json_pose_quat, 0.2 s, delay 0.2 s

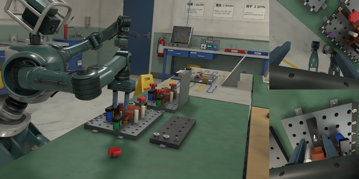R 418 -146 115, 1 0 -100, -88 47 -1, 40. L 425 225 263, 0 0 -100, 0 -100 0, 110. Base. Camera 376 -1268 467, 8 97 -24, 100 -7 7
{"right": {"position": [0.418, -0.146, 0.115], "rotation": [0.002, -0.517, 0.856, -0.002], "gripper": 0.040}, "left": {"position": [0.425, 0.225, 0.263], "rotation": [0.000, 1.000, 0.000, 0.000], "gripper": 0.110}, "base": [0.000, 0.000, 0.000]}

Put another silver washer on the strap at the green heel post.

{"right": {"position": [0.437, -0.158, 0.123], "rotation": [0.002, -0.520, 0.854, -0.002]}}
